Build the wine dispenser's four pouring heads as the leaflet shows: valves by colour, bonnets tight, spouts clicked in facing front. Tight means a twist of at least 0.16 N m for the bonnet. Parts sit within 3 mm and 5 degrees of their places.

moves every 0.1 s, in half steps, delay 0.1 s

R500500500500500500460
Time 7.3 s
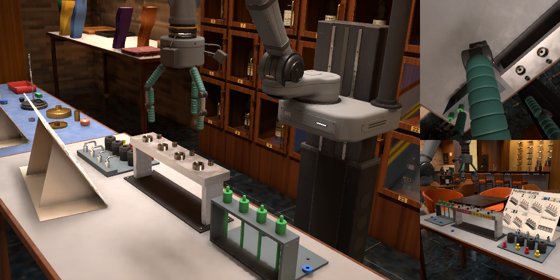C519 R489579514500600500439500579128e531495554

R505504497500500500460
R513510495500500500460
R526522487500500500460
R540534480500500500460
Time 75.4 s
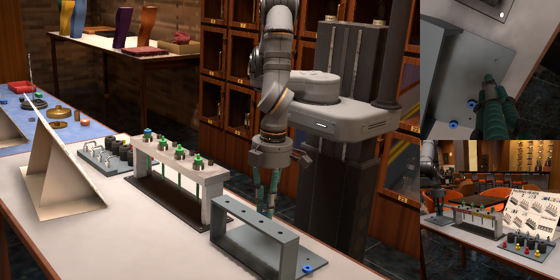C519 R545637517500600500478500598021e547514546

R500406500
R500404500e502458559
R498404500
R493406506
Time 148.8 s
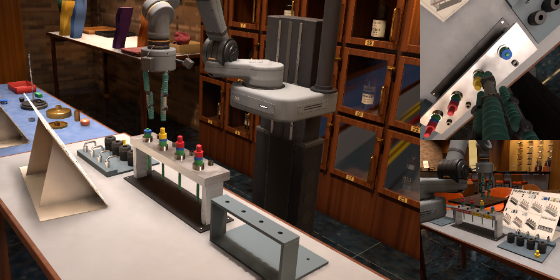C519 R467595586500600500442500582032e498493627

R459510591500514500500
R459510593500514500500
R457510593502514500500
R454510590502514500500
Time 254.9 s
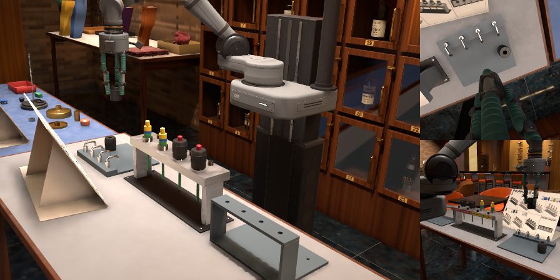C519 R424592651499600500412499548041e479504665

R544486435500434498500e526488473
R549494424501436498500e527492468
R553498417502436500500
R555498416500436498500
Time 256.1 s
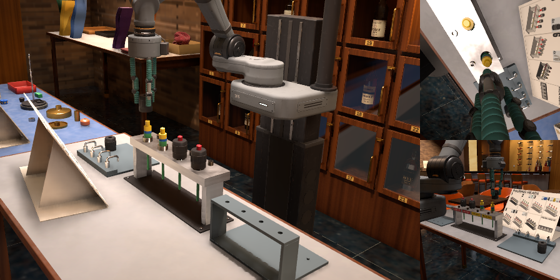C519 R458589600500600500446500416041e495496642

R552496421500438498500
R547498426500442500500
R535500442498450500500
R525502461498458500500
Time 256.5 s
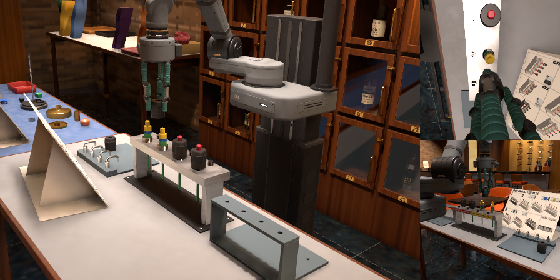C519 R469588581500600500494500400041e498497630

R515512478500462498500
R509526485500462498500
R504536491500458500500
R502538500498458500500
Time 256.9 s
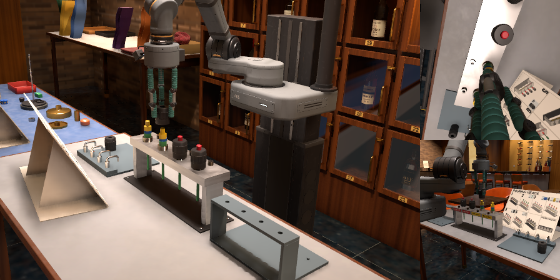C519 R472592578500600500520500402041e498499627

R501534504498474500500
R500530502
R500530500
R500530500
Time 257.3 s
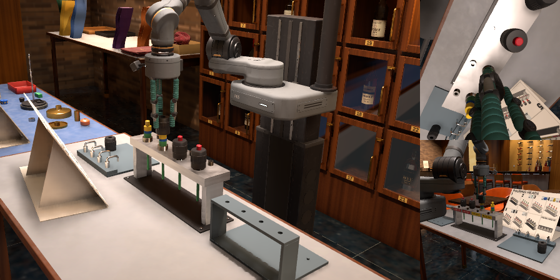C519 R472600578500600500536500407041e497501625

R500526500
R500522502
R500512500
hold
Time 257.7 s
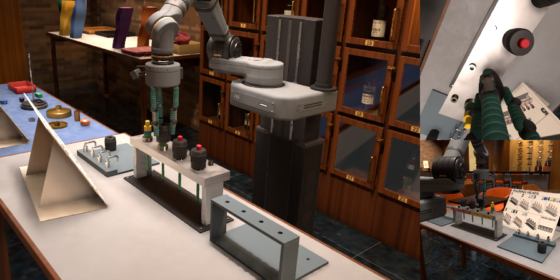C519 R472606578500600500536500407041e496503623

hold
R500502500
R500504500
R500506500
R500506498
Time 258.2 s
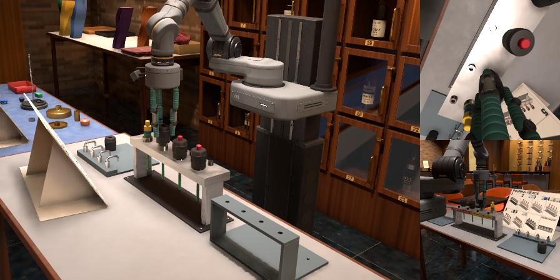C519 R472606578500600500536500407041e496503623

R498508500
R498508500
R498508500
R500508500
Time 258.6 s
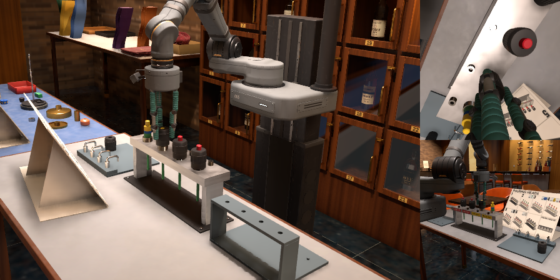C519 R471608578500600500536500407041e496504622

R500508500
R502510500
hold
hold
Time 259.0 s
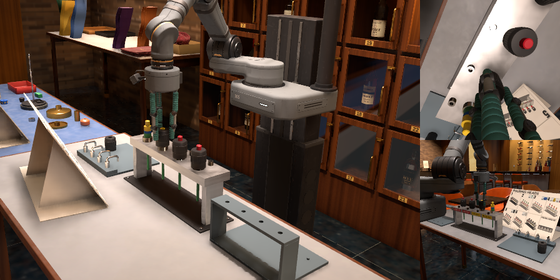C519 R471609578500600500536500407041e496504622

R502508500
R502504500500502500500e500506502
R502502500500508500500
R502502500500518500500
R502502500500526500500
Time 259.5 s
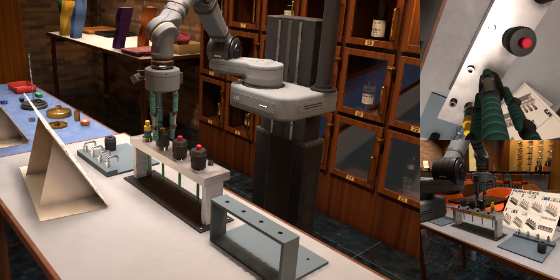C519 R472609578500600500529500404041e496505622

R500502502500528500500
R500502502500530500500
R500502500500530500500
R500502500500528500500
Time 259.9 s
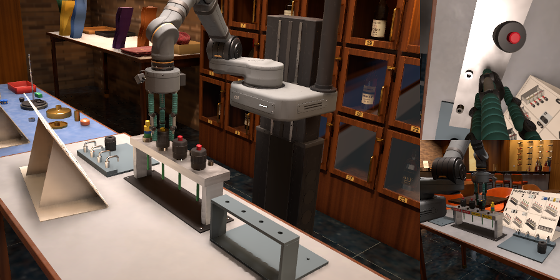C519 R472609578500600500507500400041e496505622

R500502500500522500500
R500502500500512500500
hold
hold
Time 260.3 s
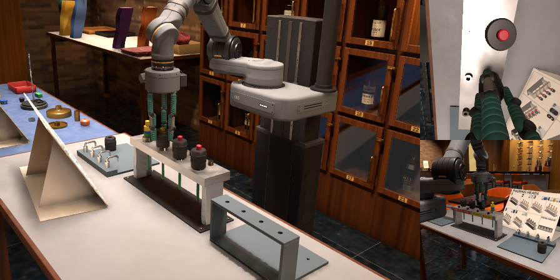C519 R472609578500600500496500400041e496505622

R500502500500522500500
R500504500500548500500
R502504500500574500500
R502502500500594500500
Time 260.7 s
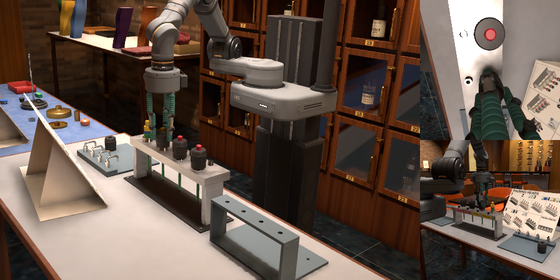C519 R472609578500600500464500407041e496505622

R502502500500602500500
R500502500500604500500
R500502500500602500500
R500502500500604500500
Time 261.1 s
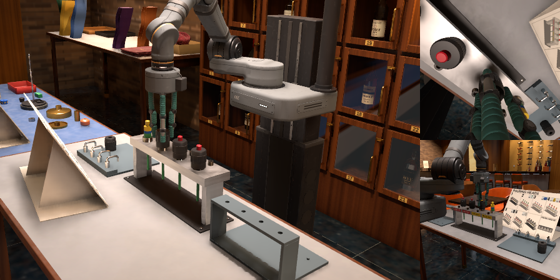C519 R472609578500600500409500459041e496506622

R502504500500604500500
R502504500500604500500
R502504500500604500500e512526514
R502504500500604500500e512530516
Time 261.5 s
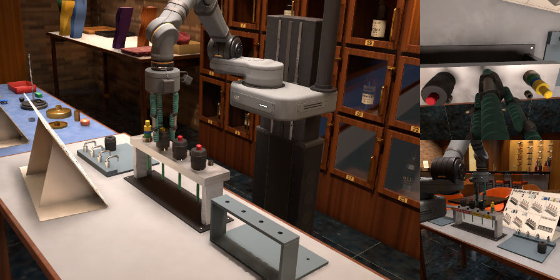C519 R472609578500600500404500527041e496506622

R502504501498604500500
R502504500500604500500
R502504500500602500500
R502504500500602500500
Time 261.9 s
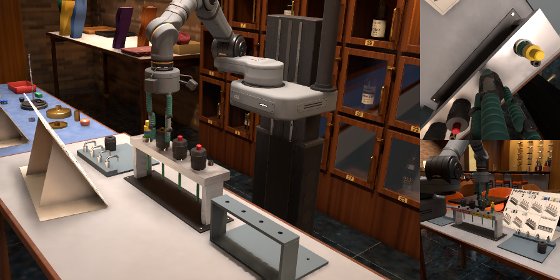C519 R472609578500600500452500588041e497510624

R502504500500604500500e505512505
R502504501500606500500e508514508
R502504501500606500500
R500504500500604500500
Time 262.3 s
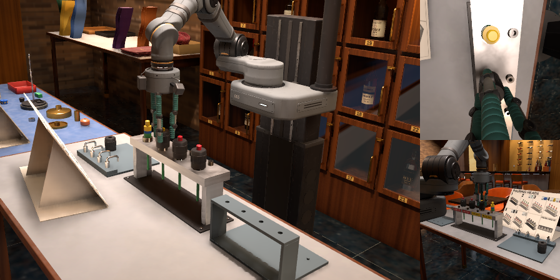C519 R472610578500600500529500596041e498512625

R500504500500602500500
R500504500500604500500
R502504500500604500500e507516504
R502504500500604500500
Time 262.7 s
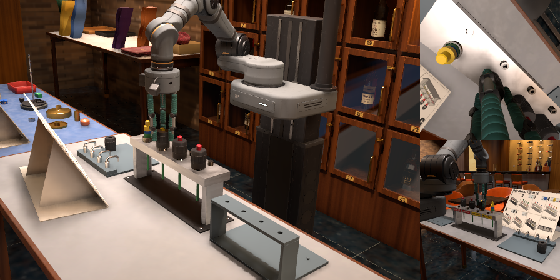C519 R472610578500600500593500537041e499515626

R502504500500602500500
R502502500500600500500
R502502500500582500500
R502502500500558500500
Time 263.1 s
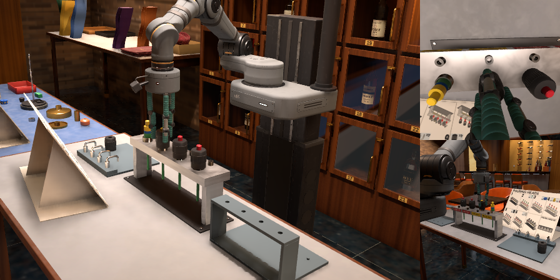C519 R472610578500600500596500473041e500516626

R502502500500532500500
hold
hold
R502502500500500500515
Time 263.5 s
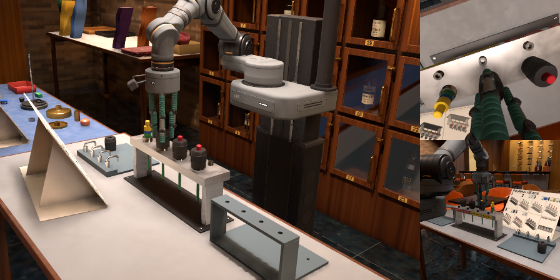C519 R472610578500600500589500454040e500517626

R502500500500496500509
R500500500500476500500
R498498500500450500500
R498498500500422500500e498496500
